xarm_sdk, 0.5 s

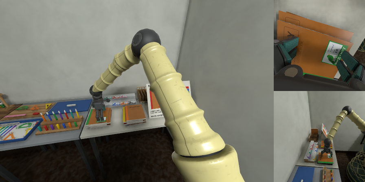R 807 -87 53, -1 0 -100, -95 31 1, 112. Base. Head -29 28. Camera 131 -45 607, 77 -43 -47, -48 -88 0
arm.set_servo_cartesian([806.9, -87.1, 52.7, 179.6, 0.0, -108.2])
arm.set_gripper_position(850)
base.move(0.0, 0.0, 0.0)
head.move(-28.9, 28.1)

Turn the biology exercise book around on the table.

arm.set_servo_cartesian([802.6, -91.8, 39.0, 179.9, 0.0, -102.2])
